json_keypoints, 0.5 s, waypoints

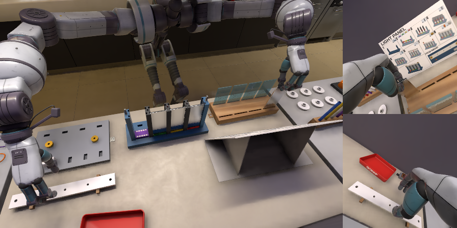R 821 -722 101, 3 0 -100, 98 -18 3, 59, tips 22 19 153, 30 98 155, 5 98 154. L 810 241 162, 4 -1 -100, -98 17 -5, 0, tips 22 -46 153, 29 -67 154, 6 -67 154. Camera 1136 -459 669, -57 27 -78, 41 91 2
{"right": {"points": [817.3, -722.0, 221.0, 782.0, -715.2, 100.0, 859.6, -729.5, 102.2], "thumb": [21.6, 18.7, 153.2], "index": [29.8, 98.0, 154.6], "middle": [5.4, 98.1, 154.5]}, "left": {"points": [804.3, 242.2, 281.9, 799.7, 243.0, 161.6, 819.6, 239.5, 162.5], "thumb": [21.5, -46.5, 152.6], "index": [29.3, -66.8, 154.3], "middle": [6.0, -67.2, 154.3]}}

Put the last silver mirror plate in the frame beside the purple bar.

{"right": {"points": [817.3, -721.8, 221.2, 781.9, -715.0, 100.1, 859.7, -729.3, 102.4], "thumb": [21.7, 18.4, 153.2]}, "left": {"points": [802.0, 226.7, 422.8, 797.4, 227.5, 302.4, 817.1, 224.0, 303.3], "thumb": [22.6, -58.3, 148.9], "index": [29.0, -58.2, 151.2], "middle": [5.7, -63.0, 152.2]}}
